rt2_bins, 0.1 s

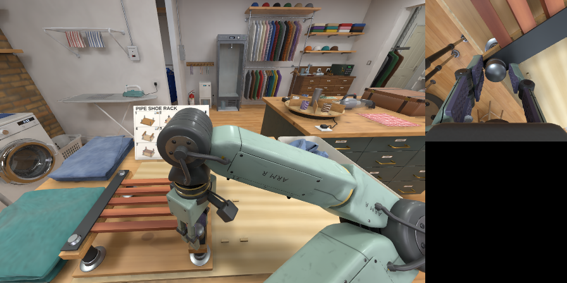R 419 -48 163, 0 1 -100, 64 -77 -1, 39. Base. Camera 241 -28 510, 81 -26 -52, -31 -95 0

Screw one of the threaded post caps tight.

0 128 128 128 128 128 128 253 128 128 128
